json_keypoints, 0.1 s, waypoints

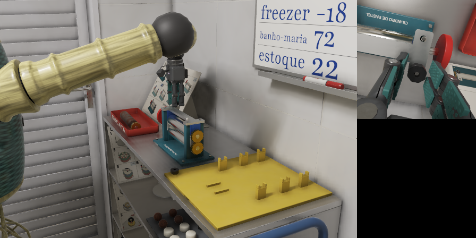R 797 54 177, 0 -1 -100, 19 98 0, 37. Base. Camera 88 -1170 546, 48 82 -30, 86 -51 -2
{"arm": {"points": [796.6, 54.6, 297.4, 791.4, 25.8, 177.5, 802.1, 82.1, 177.2]}, "base": [0.0, 0.0, 0.000]}

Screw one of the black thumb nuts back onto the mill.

{"arm": {"points": [796.4, 54.9, 297.1, 801.1, 37.7, 177.2, 791.9, 70.8, 177.0]}, "base": [0.5, 0.1, 0.000]}
